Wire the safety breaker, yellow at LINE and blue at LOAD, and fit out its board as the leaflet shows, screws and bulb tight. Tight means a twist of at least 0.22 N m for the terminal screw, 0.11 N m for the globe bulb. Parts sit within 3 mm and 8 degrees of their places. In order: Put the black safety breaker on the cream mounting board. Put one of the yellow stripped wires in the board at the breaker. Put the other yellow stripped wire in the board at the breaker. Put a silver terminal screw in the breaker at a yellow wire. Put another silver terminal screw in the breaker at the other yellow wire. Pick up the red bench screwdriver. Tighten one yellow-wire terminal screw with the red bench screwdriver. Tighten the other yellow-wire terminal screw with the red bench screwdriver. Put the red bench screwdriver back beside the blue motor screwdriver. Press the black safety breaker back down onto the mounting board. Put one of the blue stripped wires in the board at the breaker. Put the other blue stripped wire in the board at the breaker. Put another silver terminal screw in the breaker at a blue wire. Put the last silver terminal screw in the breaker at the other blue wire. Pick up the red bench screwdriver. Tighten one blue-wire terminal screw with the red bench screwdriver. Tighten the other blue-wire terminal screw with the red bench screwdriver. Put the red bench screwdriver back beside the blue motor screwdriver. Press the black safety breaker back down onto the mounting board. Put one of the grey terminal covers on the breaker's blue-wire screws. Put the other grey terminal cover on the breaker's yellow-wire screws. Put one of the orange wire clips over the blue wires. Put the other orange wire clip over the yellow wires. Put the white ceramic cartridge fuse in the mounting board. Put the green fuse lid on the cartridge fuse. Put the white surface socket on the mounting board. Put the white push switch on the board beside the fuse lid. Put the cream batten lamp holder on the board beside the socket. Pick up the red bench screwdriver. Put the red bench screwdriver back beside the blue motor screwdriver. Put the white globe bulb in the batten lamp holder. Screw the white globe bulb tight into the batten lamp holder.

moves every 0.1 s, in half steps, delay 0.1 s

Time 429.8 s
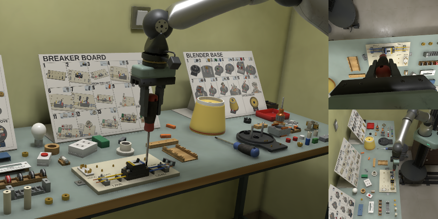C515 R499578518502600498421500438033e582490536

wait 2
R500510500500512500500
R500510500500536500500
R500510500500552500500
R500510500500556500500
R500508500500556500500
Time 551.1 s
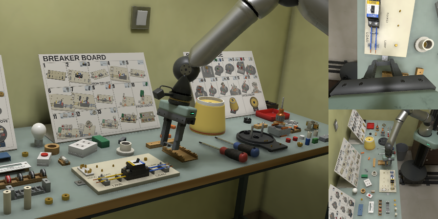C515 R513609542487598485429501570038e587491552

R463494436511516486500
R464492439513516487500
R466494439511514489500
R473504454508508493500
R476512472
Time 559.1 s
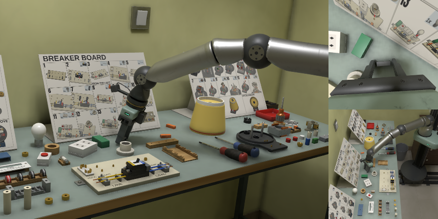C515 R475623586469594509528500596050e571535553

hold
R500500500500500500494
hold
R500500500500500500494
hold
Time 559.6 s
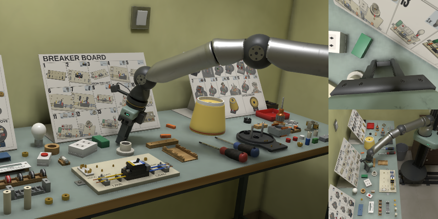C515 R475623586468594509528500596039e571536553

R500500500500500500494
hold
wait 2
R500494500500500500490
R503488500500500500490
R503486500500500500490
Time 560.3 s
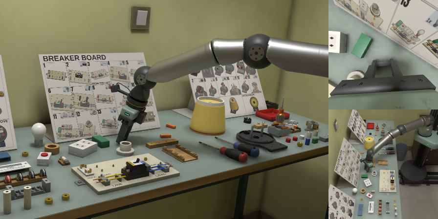C515 R475622586468594509528500596038e571535552

R504486498
R509474492
R517456485
R519450482
R518452476500498500500
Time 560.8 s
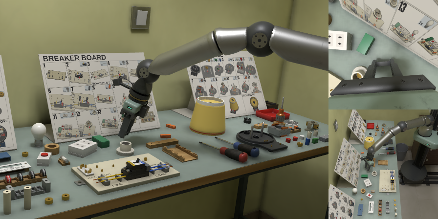C515 R477615585468594509528500596038e573524552

R508466453498486499500
R496480426498474499500
R492488413501470498500
R493488411501468498500
R494486412500468500500
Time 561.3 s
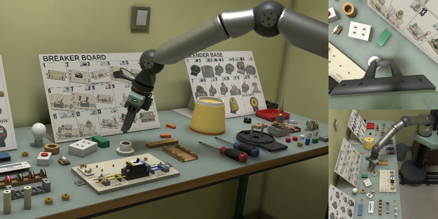C515 R479607572468594505515500599038e574511546

R493488417498470499500
R492486415498470499500
R495488415500468500500
R501492420500470500500
R506498426497472500500
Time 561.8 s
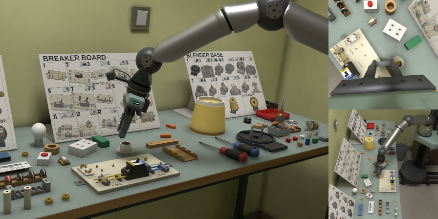C515 R477604548468595495485500599038e574507540

R507500432497472500500
R508500433500472500500
R510500432500470500500
R511504433500470500500
R510504435500472500500
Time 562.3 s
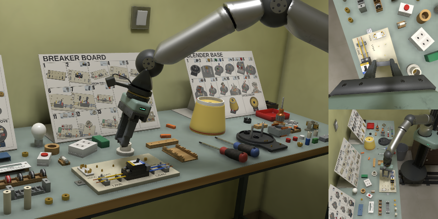C515 R479603526471595485456500590038e574504536

R512504436500474500500
R514510455500484500500
R511516476
R511520483
R512522484
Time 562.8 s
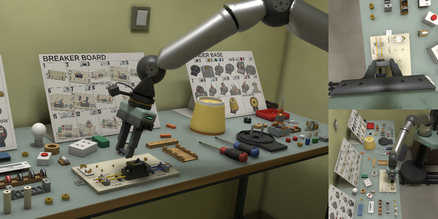C515 R483605512474594480440500580038e574504532

R509518492
R506516499
R503514502
R502512501
hold
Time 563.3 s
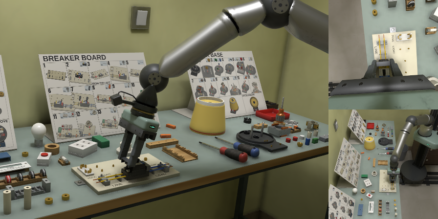C515 R485610510474595480441500580038e573505532

R500502500
hold
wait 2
R500504500
R500506500
R500506500
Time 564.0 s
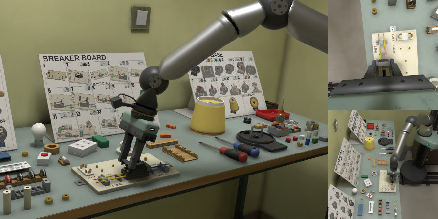C515 R485612510474595480441500580038e573506532

R500506500
R500508500
R500508500
R502506501
R502504501
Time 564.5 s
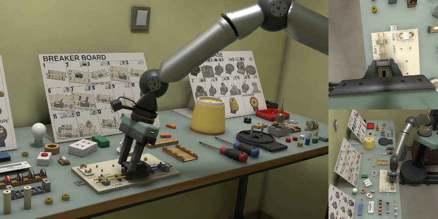C515 R485614510474595480441500580038e573507532

R500504500
R498504499
R500506500
R500508500
hold
R500500500
hold
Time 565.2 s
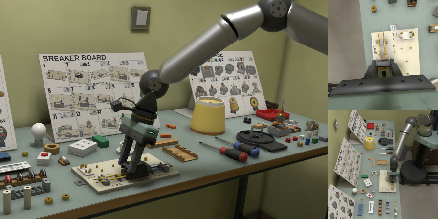C515 R485614510474594480441500580038e572507532

hold
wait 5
R498500499
hold
R500502500
R500504500
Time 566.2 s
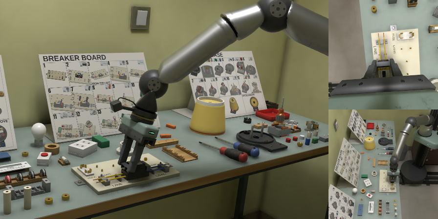C515 R485614510474595480441500580038e572507532

R500506500
R500506500
R502504501
R500504500
R500504500
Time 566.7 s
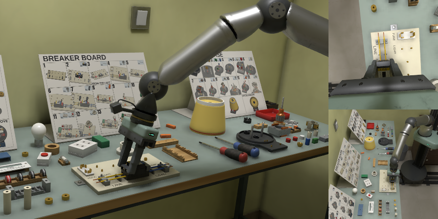C515 R485615510474594480441500580038e572508532

hold
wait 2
R502502501501500498514
R502502501501500498510
hold
hold
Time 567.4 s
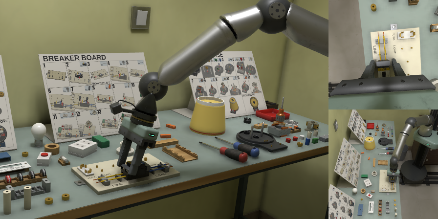C515 R485616510474595481441500580049e572508531

R500498500
R500488500
R500476500
R500472500
R502470501
R499454502
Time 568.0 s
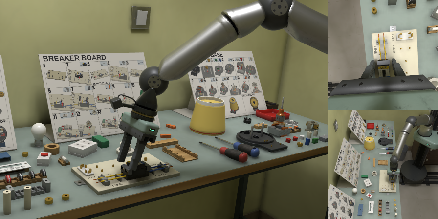C515 R485612510474595481441500580048e573506531

R498442503
R496460502
hold
hold
hold
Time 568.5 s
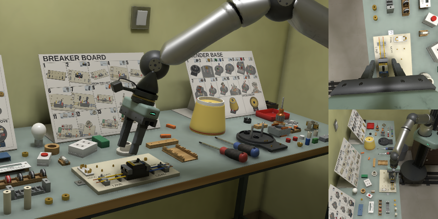C515 R484602511474595481441500581048e575500532

R513498535501502498476
R524498571502506494500
R527496586503508492500
R524498584505508494500
R521498584505506494500
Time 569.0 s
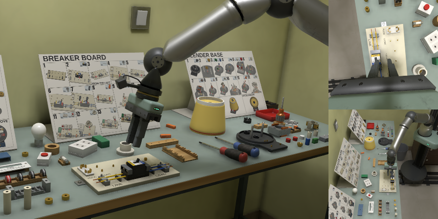C515 R488601523477596483444501583024e578498537

R521500587503506492500
R519502583503508492500
R522500580505508494500
R522498580505508494500
R521498581505508494500
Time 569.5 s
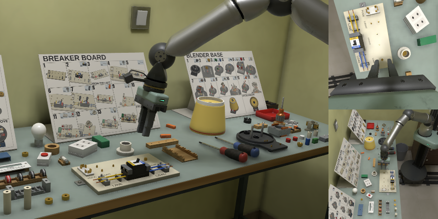C515 R493601544481597488449501586024e580497546

R525508582503508492500
R528516582503506492500
R527520584503506492500
R524520584503506492500
R524520584503506492500
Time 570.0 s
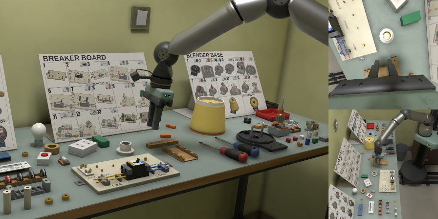C515 R501604569488599493456501590024e582500555

R525518585505508494500
R527520584505508494500
R527520584503506492500
R527522584503506492500
R523522578502506494500
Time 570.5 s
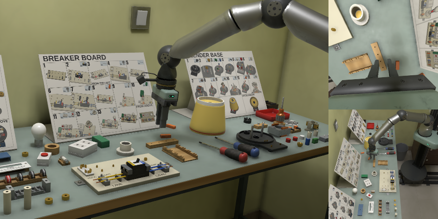C515 R507608590493600496461501592024e583508564

R516524555502504497500
R508530532
R505534519
R504532518
R503520510
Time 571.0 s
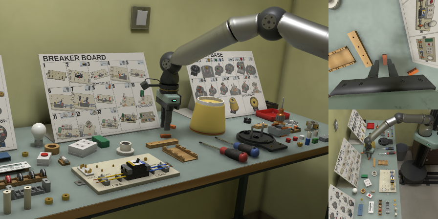C515 R512617606497600498464501593024e583517570

hold
hold
R500500500
R500504500
R500510500
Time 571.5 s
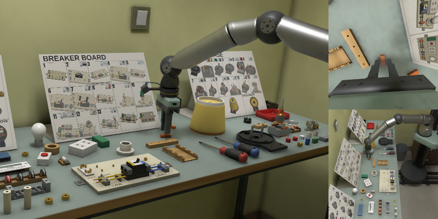C515 R512619607497600498464500593024e583519570

R501512498
R501512498
R500510500
R500510500
R500510500
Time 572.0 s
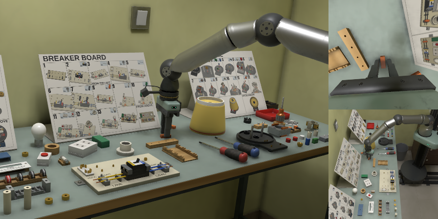C515 R512622607497600498464500593024e583521571

R502510501
hold
R500502500
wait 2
R500500500500500500494
hold
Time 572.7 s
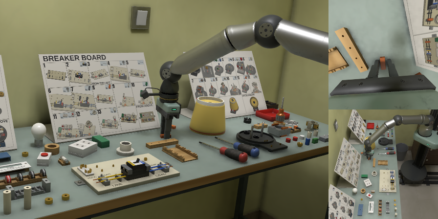C515 R512624607497600498464500593024e583522571

R500500500500500500494
hold
R500500500500500500496
hold
R500500500500500500496
R500500500500500500504
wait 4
R500488500500500500490
R500470497
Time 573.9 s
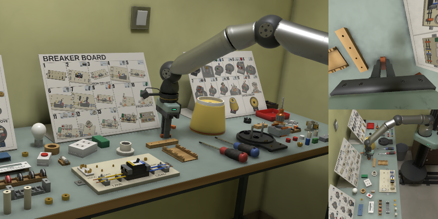C515 R512624607497600498464500593013e583522571

R499448482
R498436463500502500500
R499452449498514499500
R498478443498526499500
R498494443500530500500
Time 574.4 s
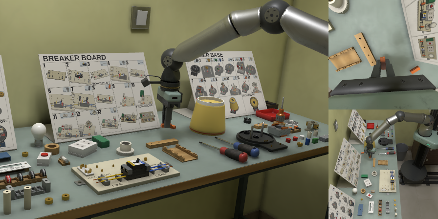C515 R512612602496600499466500594013e584510567

R498494440500530500500
R500494442500530500500
R498492443500532500500
R500492442498532499500
R500492442498530499500
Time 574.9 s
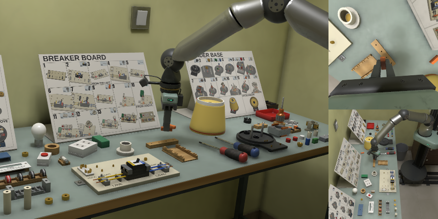C515 R511610584496600500498500600013e582502556

R500492442500530500500
R500492442500530500500
R500492444501530498500
R499492446500532500500
R498498443500530500500
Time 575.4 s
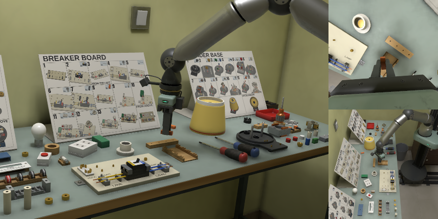C515 R511608568497600501527500596013e581496545

R497502445500530500500
R500506444500530500500
R500504444500530500500
R500506444500530500500
R498506443500528500500
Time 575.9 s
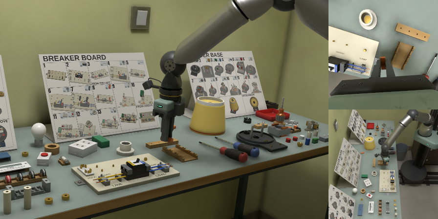C515 R511608553497600502554500584013e579493534

R499506446500528500500
R497506445500530500500
R497506445500530500500
R497506448500528500500
R498510460500516500500
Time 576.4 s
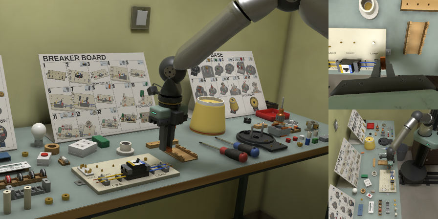C515 R510610538497600503576500565013e578493523

R497516475
R496518482
R495516484
R496516489
R500516497
